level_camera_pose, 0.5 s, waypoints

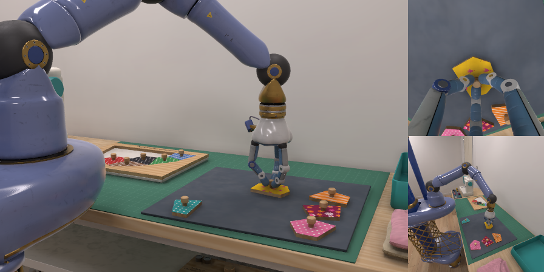R 154 312 999, 1 100 0, 100 -1 -2, 10, tips 0 -12 146, 12 7 147, -12 7 146. Base. Camera 346, 0 20 98, 100 1 0
R538578500501600500600499498010t500500500i500500500m500500500 B500500500

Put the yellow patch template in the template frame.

R538576500501600500600499499000t500515492i480489487m518490488
